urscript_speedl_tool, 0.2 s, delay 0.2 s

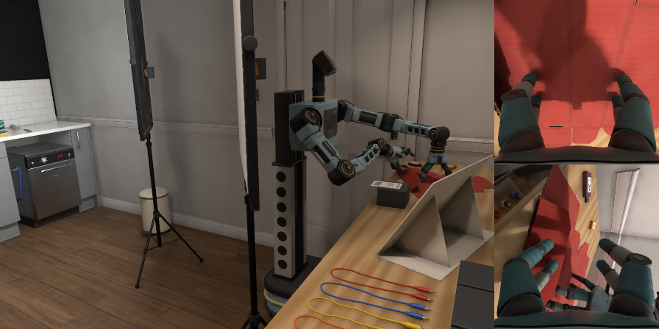R 786 495 1848, 80 47 36, 43 -88 19, 63, tips 19 -40 131, 19 40 131, -19 40 131, -19 -38 131. L 882 557 1730, 0 100 0, 99 0 -15, 112, tips 18 66 131, 19 -65 131, -19 -65 131, -19 66 131. Base. Camera 1392, -1 25 97, 100 4 0

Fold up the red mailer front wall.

speedl(in_tool([0.002, 0.007, -0.011, 0.00, 0.00, 0.00]), a=5) # right
rq_move(109) # right
set_thumb([0.000, 0.000, 0.000]) # right
set_index([0.000, 0.000, 0.000]) # right
set_middle([0.000, 0.000, 0.000]) # right
set_ring([0.000, -0.010, -0.003]) # right
speedl(in_tool([0.000, 0.000, 0.000, 0.00, 0.00, 0.00]), a=5) # left
rq_move(0) # left
set_thumb([0.000, 0.000, 0.000]) # left
set_index([0.000, 0.000, 0.000]) # left
set_middle([0.000, 0.000, 0.000]) # left
set_ring([0.000, 0.000, 0.000]) # left
set_base([0.000, 0.000, 0.00])
